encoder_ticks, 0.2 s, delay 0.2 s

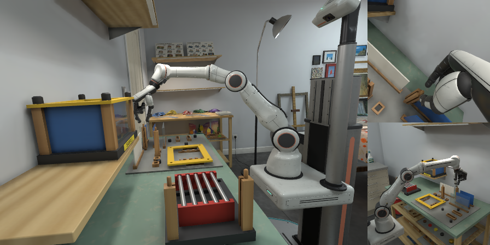R joints 25 33 52 2 79 -64, 756 -215 188, 0 0 -100, 98 22 0, 10, tips 21 44 176, 22 89 178, 9 62 106, -14 57 94, -30 55 85. Torso joints 356. Base. Camera 599 813 342, -7 -98 -18, -100 8 -5
2332,2419,2640,2066,2943,1320,10,21,44,176,22,89,178,9,62,106,-14,57,94,-30,55,85,356,0,0,2048

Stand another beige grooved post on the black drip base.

2332,2421,2653,2074,2926,1320,10,21,45,176,22,88,178,9,62,106,-14,57,94,-30,55,85,356,0,0,2048
